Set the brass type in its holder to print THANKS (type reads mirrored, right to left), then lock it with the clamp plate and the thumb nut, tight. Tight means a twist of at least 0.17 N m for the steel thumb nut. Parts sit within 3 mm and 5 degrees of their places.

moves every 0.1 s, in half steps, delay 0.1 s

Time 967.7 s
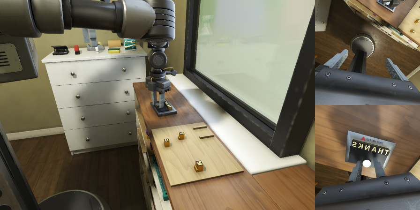C527 R500600443500600500575500433033e501508387 L439528428500600500550500414110e414430480

R500498500500392500500
R500498502500388500500
R500498500500386500500
R500500500500384500500
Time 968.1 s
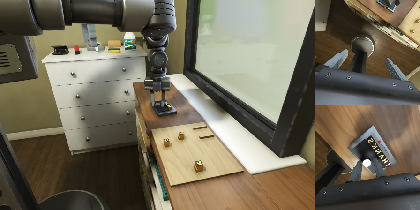C527 R500600443500600500600500499033e500502389 L439528428500600500550500414110e414430480

R500500500500386500500e493468516
R498500500500386500500
R500498500500386500500
R498498500500384500500
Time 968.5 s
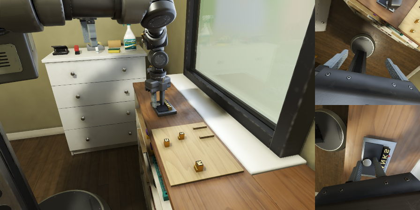C527 R500600443499600500569500573033e499497391 L439528428500600500550500414110e414430480

R500498500500386500500e496486508
R500500500502386500500
R500500500502386500500e500496500
R500498500500386500500e502502498
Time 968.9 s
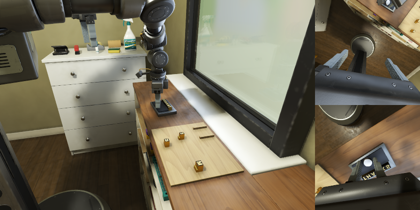C527 R500600443499600500494500600033e498493393 L439528428500600500550500414110e413430480

R500500500500384500500e500504500
R500502500500384500500e498496504
R500498502500384500500e500496502
R498500500500386500500e502502498
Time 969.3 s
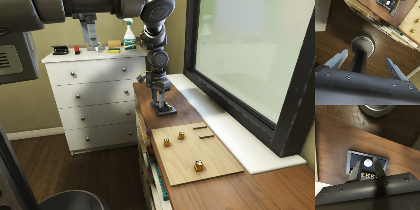C527 R500600443500600500423500564033e498493394 L439528428500600500550500414110e413430480

R498500500500386500500e502502498
R500500498500384500500e502498498
R500500500500386500500e502500498
R500500500500386500500e500500500
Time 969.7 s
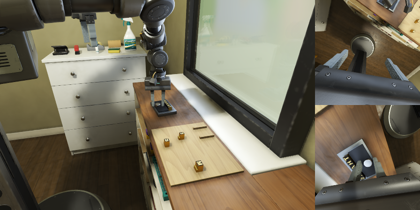C527 R500600443500600499401500487033e498493394 L439528428500600500550500414110e414430480

R500500500500386500500e502498498
R500500500500386500500
R500500500500412500500
R500500500500456500500
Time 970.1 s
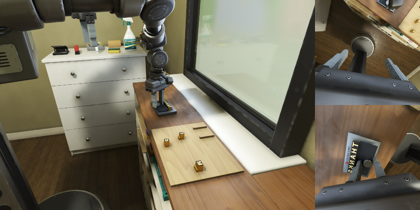C527 R500600443500600500441500419033e498492394 L439528428500600500550500414110e414430480

hold
hold
R500498500500500500481
hold
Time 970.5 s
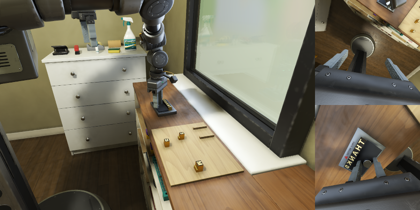C527 R500600443500600500458500409033e497491395 L439528428500600500550500414110e414430480

hold
hold
R498500500500506500500
R500500500500526500500
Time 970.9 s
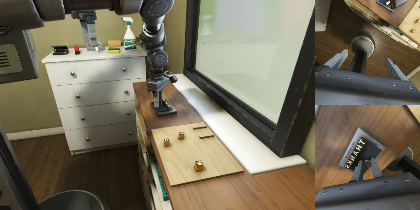C527 R500600443501600500458500409023e497491395 L439528428500600500550500414110e414430480

R500500500500550500500
R500500500500580500500
R500500500500602500500
R500500500500612500500
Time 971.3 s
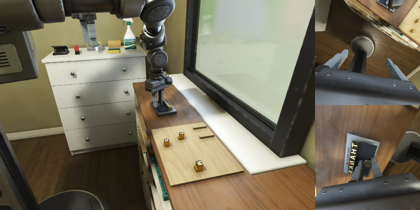C527 R500600443501600500424500435023e498493393 L439528428500600500550500414110e414430480

R500500502500614500500
R502502502500616500500
R502502502502614500500
R504502502502614500500
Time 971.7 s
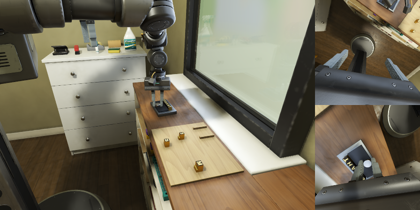C527 R500600443500600499401500511023e500500391 L439528428500600500550500414110e414430480

R504502502500614500500
R504502502500616498500
R506502500500616498500
R506502500500616498500e500508492
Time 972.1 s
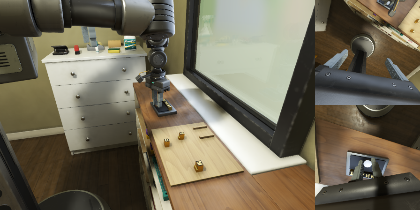C527 R499600443499600500440500580023e500506388 L439528428500600500550500414110e414430480

R506502500500616498500e500498496
R506502498500616498500e502496502
R506502498500614498500e502498498
R506502496498614500500e500500498
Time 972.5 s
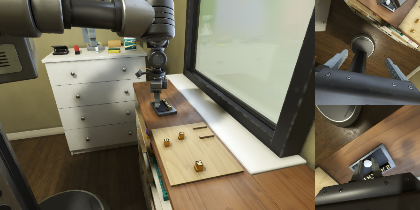C527 R499600443499600500518500598023e501507387 L439528428500600500551500414110e414430480

R506502496498614500500e500502500
R506502496498614500500e500504500
R506502496498614498500e500500502
R506502494498616498500e500500500
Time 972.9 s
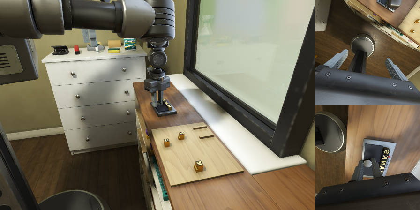C527 R499600444499600501584500555023e501508387 L439528428500600500551500414110e413430480

R504502494498616500500e500498500
R504502494498616500500e498500498
R504502494498614500500e498498500
R502502494498614500500e500502502
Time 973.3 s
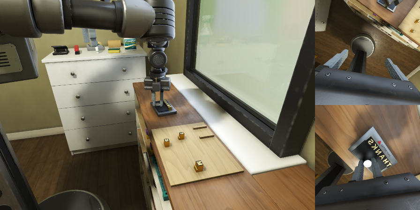C527 R500600444500600501597500475023e501508387 L439528428500600500550500414110e414430480

R502502494498604500500
R502502494498566500500
hold
R500502496
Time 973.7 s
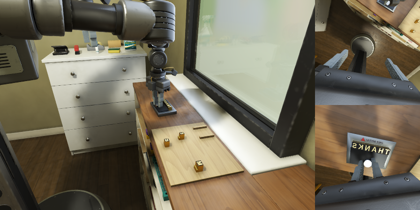C527 R500600444500600500568500426023e501509387 L439528428500600500550500414110e413430480

hold
R500500498500500500500
hold
hold
hold
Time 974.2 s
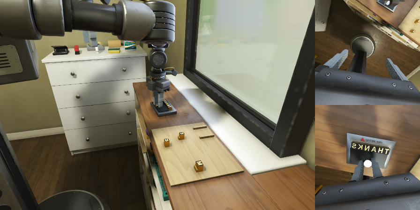C527 R500600444500600501566500425023e501509387 L439528428500600500550500414110e413430480

hold
R500500498500498500515
R500500498500498500510
hold
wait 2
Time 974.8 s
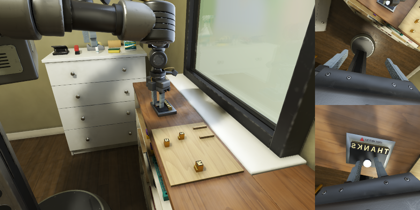C527 R500600443500600501566500425036e501509387 L439528428500600500550500414110e413430480

hold
R500500500500490500500
R500500498500468500500
R498500496500440500500
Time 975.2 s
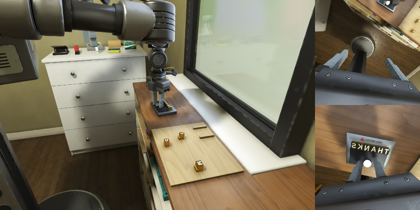C527 R500600443500600501568500427033e501509387 L439528428500600500550500414110e413430480

R498498496500412500500
R498498498500396498500
R500498500500386498500e499468512
R500500500500386500500
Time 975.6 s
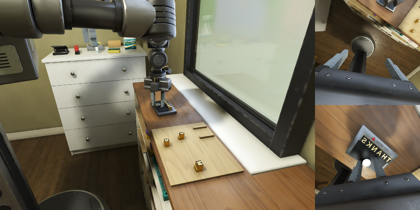C527 R500600443500600501597500474033e501506387 L439528428500600500550500414110e413430480

R500500500500384500500
R500500500500386500500
R500500500500386500500e493468516
R500500498500386500500
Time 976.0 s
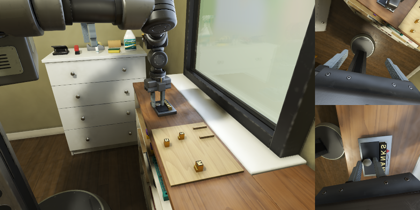C527 R500600443500600501585500553033e500501389 L439528428500600500551500414110e413431480

R500498500500386500500
R498500500500386500500
R500498500500386500500
R500498500500386500500e500490502
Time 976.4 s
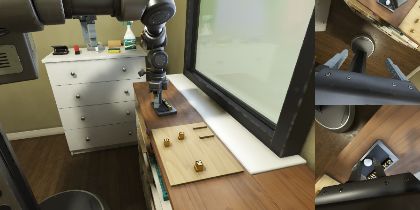C527 R500600443499600500519500598033e499495392 L439528428500600500550500414110e413430480

R500498500500386500500e502498498
R500500498500384500500e500500500
R500500500500386500500e500494502
R500500500500386500500e502500498
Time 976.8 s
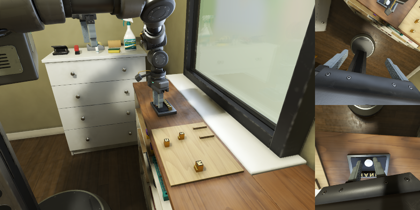C527 R500600443500600500441500581033e498493393 L439528428500600500550500414110e413430480

R500500500500386500500e502502498
R500502500500386500500e502500498
R500500500500386500500e500500500
R500500500500386500500e502506496
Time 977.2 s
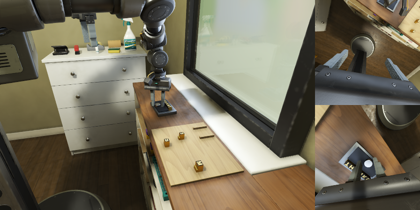C527 R500600443500600500401500513033e498493393 L439528428500600500550500414110e413430480

R500498500500386500500
R500500500500386500500e500500500
R500498502500384500500
R500500500500408500500e504504494
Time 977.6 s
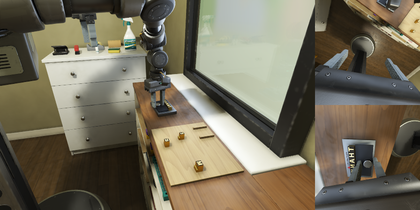C527 R500600443501600500423500436033e498493393 L439528428500600500550500414110e413430480

R500500500500448500500
hold
hold
hold
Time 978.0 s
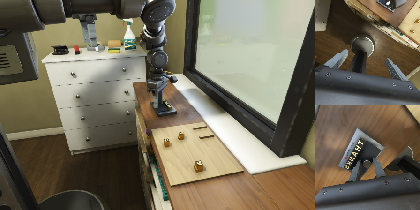C527 R500600443500600500457500410033e498493393 L439528428500600500550500414110e413430480

R498500502
R498500502500500500481
hold
hold
hold
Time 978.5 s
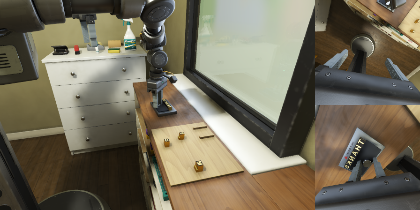C527 R500600443500600500457500410026e498493393 L439528428500600500550500414110e413430480

hold
hold
R498500498500504500500
R500500498500522500500
R500500498500546500500
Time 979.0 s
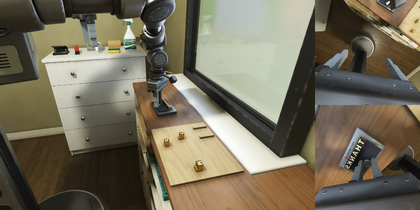C527 R500600443501600500454500411023e498493393 L439528428500600500550500414110e413430480

R500500500500578500500
R500500500500602500500
R500500500500612500500
R500500500500614500500
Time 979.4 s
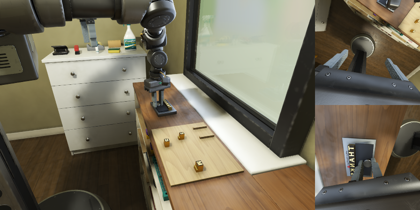C527 R500600443500600500413500451023e499497391 L439528428500600500550500414110e413430480

R500500500500614500500
R500500500500616500500
R500500500500614500500
R502500500500614500500e500518490
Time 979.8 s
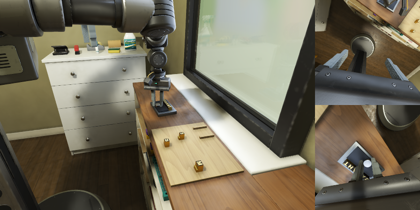C527 R500600443500600499405500530023e500503389 L439528428500600500550500414110e413430480

R502500500500614500500e500506494
R502500500500616498500e500496498
R504500500500616498500e502502500
R504500500500616500500
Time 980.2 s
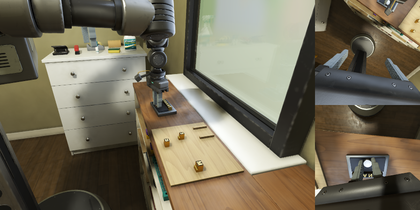C527 R499600443499600500457500590023e500506388 L439528428500600500550500414110e413430480

R504500498500614500500e502508498
R504500498500616498500e500502496
R504500498498616498500e498498498
R504500498498614500500e498500498
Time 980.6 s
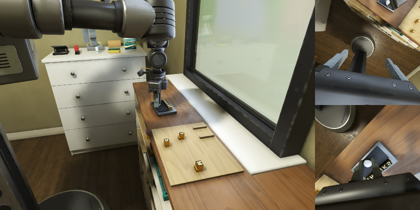C527 R499600443499600500537500593023e501507387 L439528428500600500551500414110e413430480

R504500496500614500500e502494500
R504500496500616500500
R502500496498614500500e500496498
R502500496498612500500
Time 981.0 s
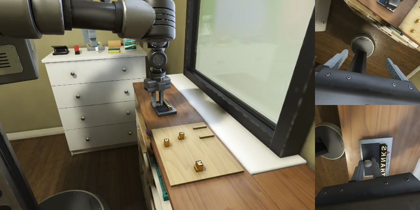C527 R500600444499600501593500537023e501508387 L439528428500600500551500414110e413430480

R502500496498600500500e500498506
R502500496498588500500e500496504
R500500496498578500500
R502500498500574500500e500494502
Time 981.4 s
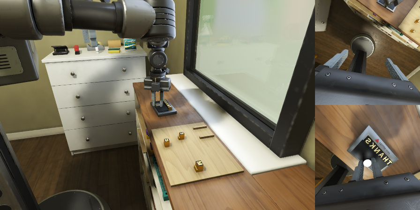C527 R500600443500600501597500477023e501508387 L439528428500600500550500414110e413431480

R502500500500558500500
R502500500500538498500
R502500500500528498500
R502500498500526500500
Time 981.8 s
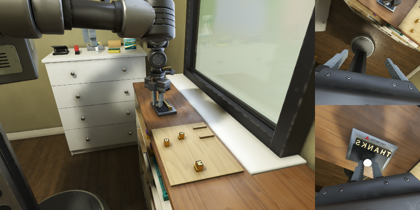C527 R500600443500600500580500440023e501508387 L439528428500600500550500414110e413430480

R502500498500526500500
R502500498500526500500
R500500500500494500500
hold
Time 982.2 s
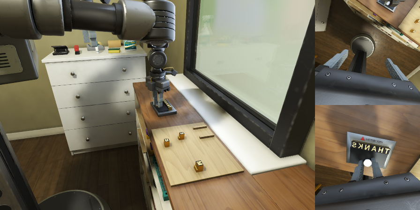C527 R500600443500600501567501426023e501509387 L439528428500600500550500414110e413430480

hold
hold
hold
R498500498500498500517
hold
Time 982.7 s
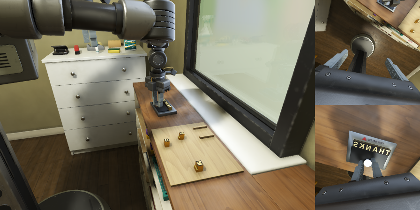C527 R500600443500600501572501431023e501509387 L439528428500600500550500414110e413430480

hold
hold
R500494500
R500482500
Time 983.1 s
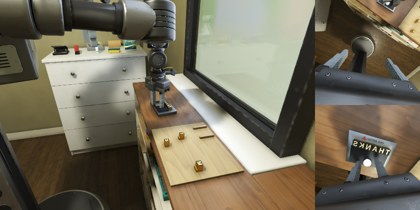C527 R500600443500600501573501431040e501509386 L439528428500600500550500414110e413430480

R500462500500496500500e504460500
R498440498500484500500e506428502
R496424492500468500500e504412494
R491422480500452500500e505416482
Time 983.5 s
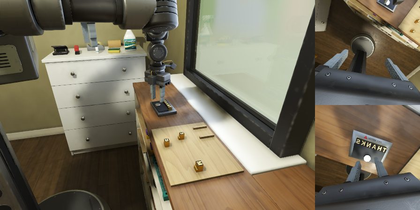C527 R500591443500600501578500437040e502501386 L439528428500600500550500414110e413430480

R486428467500438500500
R478440451500432502500
R475452445498436502500
R476466449498448500500
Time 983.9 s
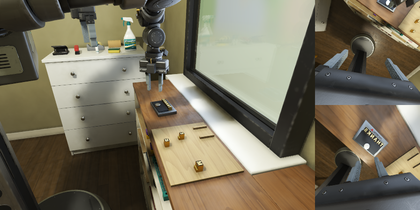C527 R497578437500600501595500470040e503486380 L439528428500600500550500414110e413430480

R482476461500464500500
R487486475500482502500
R493492488
R496498494
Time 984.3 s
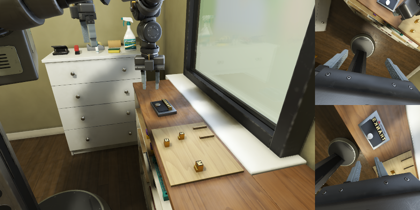C527 R493572428499600501600501498040e505481372 L439528428500600500550500414110e413431480

hold
hold
hold
hold
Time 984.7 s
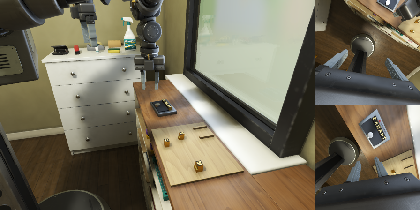C527 R493572427499600501600501497040e505481372 L439528428500600500550500414110e413430480

hold
hold
hold
hold
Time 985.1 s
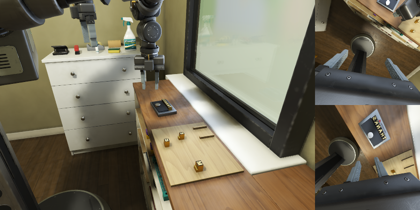C527 R493572427499600500600501497040e505481372 L439528428500600500550500414110e413430480

done
